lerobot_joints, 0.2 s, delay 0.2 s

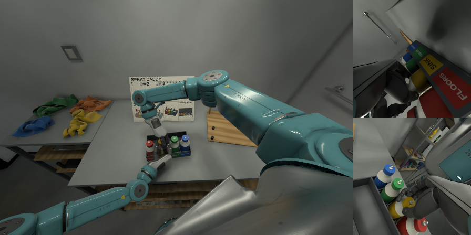R joints 87 21 -104 68 117 -97 -133, 429 -160 132, 0 0 -100, -100 3 0, 28, tips 15 24 125, 24 66 126, 6 68 126. L joints 57 8 -112 83 -71 -38 44, 429 -161 99, 91 -41 -7, 41 91 -1, 16, tips 7 -25 123, 14 -69 125, 7 -45 63. Torso joints 377. Base. Head -32 45. Camera 113 -43 616, 60 -38 -70, -54 -84 0
{"right_j1.pos": 87.0, "right_j2.pos": 21.3, "right_j3.pos": -104.0, "right_j4.pos": 68.0, "right_j5.pos": 117.0, "right_j6.pos": -97.4, "right_j7.pos": -133.2, "right_grip.pos": 29, "right_thumb_x.pos": 15.1, "right_thumb_y.pos": 23.9, "right_thumb_z.pos": 124.8, "right_index_x.pos": 24.2, "right_index_y.pos": 66.0, "right_index_z.pos": 125.6, "right_middle_x.pos": 6.2, "right_middle_y.pos": 67.5, "right_middle_z.pos": 126.3, "left_j1.pos": 57.1, "left_j2.pos": 7.9, "left_j3.pos": -111.8, "left_j4.pos": 83.3, "left_j5.pos": -70.8, "left_j6.pos": -37.7, "left_j7.pos": 43.9, "left_grip.pos": 17, "left_thumb_x.pos": 7.5, "left_thumb_y.pos": -25.4, "left_thumb_z.pos": 123.0, "left_index_x.pos": 14.5, "left_index_y.pos": -68.9, "left_index_z.pos": 125.0, "left_middle_x.pos": 6.7, "left_middle_y.pos": -44.7, "left_middle_z.pos": 63.1, "t1.pos": 377.0, "forward.pos": 0.0, "left.pos": 0.0, "turn_left.pos": 0.0, "pan.pos": -32.4, "tilt.pos": 44.7}

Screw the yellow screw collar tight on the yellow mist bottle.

{"right_j1.pos": 85.9, "right_j2.pos": 35.6, "right_j3.pos": -101.6, "right_j4.pos": 79.0, "right_j5.pos": 124.4, "right_j6.pos": -75.4, "right_j7.pos": -99.5, "right_grip.pos": 11, "right_thumb_x.pos": 16.8, "right_thumb_y.pos": 43.3, "right_thumb_z.pos": 119.8, "right_index_x.pos": 22.5, "right_index_y.pos": 58.1, "right_index_z.pos": 123.3, "right_middle_x.pos": 6.2, "right_middle_y.pos": 56.7, "right_middle_z.pos": 122.1, "left_j1.pos": 56.7, "left_j2.pos": 7.8, "left_j3.pos": -112.4, "left_j4.pos": 82.5, "left_j5.pos": -70.4, "left_j6.pos": -37.1, "left_j7.pos": 43.8, "left_grip.pos": 1, "left_thumb_x.pos": 16.5, "left_thumb_y.pos": -39.5, "left_thumb_z.pos": 119.9, "left_index_x.pos": 17.5, "left_index_y.pos": -53.4, "left_index_z.pos": 121.0, "left_middle_x.pos": 6.7, "left_middle_y.pos": -44.7, "left_middle_z.pos": 63.0, "t1.pos": 376.0, "forward.pos": 0.1, "left.pos": 0.0, "turn_left.pos": 0.0, "pan.pos": -32.5, "tilt.pos": 44.6}
